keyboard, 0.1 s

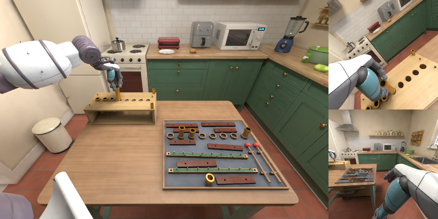R 586 223 -249, -46 83 30, 33 -15 93, 119, tips 21 -13 152, 30 130 154, 6 130 155. L -275 360 679, 0 100 0, -14 0 -99, 23, tips 21 -36 153, 34 -78 154, 9 -80 154. Base. Head 40 38. Camera 1375, 0 61 79, 100 0 0

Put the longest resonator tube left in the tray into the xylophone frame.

L> a1 f2 s1 x15
